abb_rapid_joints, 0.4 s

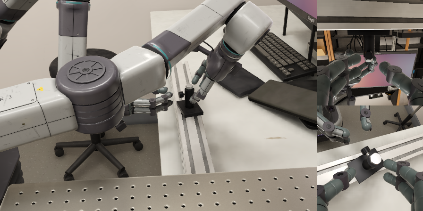R joints 120 -10 -78 39 119 -97 -21, 702 146 127, -42 40 -82, 32 91 28, 42, tips 0 -31 146, 12 28 147, -12 28 147. L joints 161 -8 -142 132 -138 100 -112, 617 153 113, 98 20 0, -20 98 5, 27, tips 0 23 146, 12 -22 146, -12 -21 147. Torso joints 45. Camera 588 -795 615, 1 87 -49, 100 -4 -4
T_ROB_R: MoveAbsJ [120.4,-9.9,-77.8,38.5,119.1,-97.4,-21.4], vmax, fine, tool0;
T_ROB_R: g_MoveTo 42.0;
T_ROB_R: Set_thumb [0.0,-30.6,145.9];
T_ROB_R: Set_index [11.5,28.5,146.7];
T_ROB_R: Set_middle [-11.5,28.4,146.5];
T_ROB_L: MoveAbsJ [161.0,-8.1,-142.4,132.5,-138.0,100.1,-112.0], vmax, fine, tool0;
T_ROB_L: g_MoveTo 27.0;
T_ROB_L: Set_thumb [0.0,22.6,145.6];
T_ROB_L: Set_index [11.5,-21.7,146.5];
T_ROB_L: Set_middle [-11.5,-21.3,146.7];
Set_torso [44.5];

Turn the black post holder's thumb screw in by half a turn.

T_ROB_R: MoveAbsJ [125.5,-19.1,-70.0,19.9,113.2,-105.9,-27.0], vmax, fine, tool0;
T_ROB_R: g_MoveTo 40.9;
T_ROB_R: Set_thumb [0.0,-29.9,145.2];
T_ROB_R: Set_index [11.5,29.0,146.6];
T_ROB_R: Set_middle [-11.5,28.0,146.4];
T_ROB_L: MoveAbsJ [164.3,-8.0,-136.2,137.5,-132.5,103.9,-112.1], vmax, fine, tool0;
T_ROB_L: Set_thumb [0.0,22.6,146.1];
T_ROB_L: Set_index [11.5,-22.0,146.8];
T_ROB_L: Set_middle [-11.5,-21.5,146.4];
